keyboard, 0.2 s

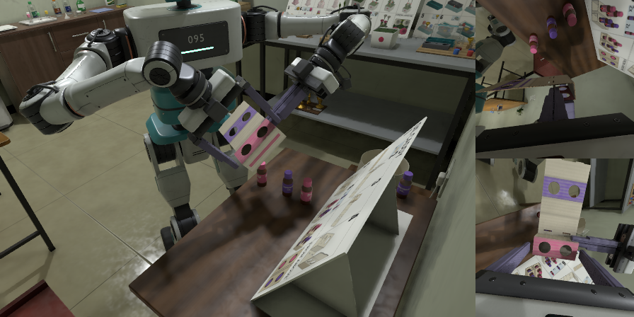R 17 370 593, 60 77 23, 69 -64 33, 128. L 56 358 643, -70 64 -32, 41 0 -91, 1. Camera 582, -3 58 82, 100 5 0

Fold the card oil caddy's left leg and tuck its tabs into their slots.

R> d16 f18 w3 L> x1
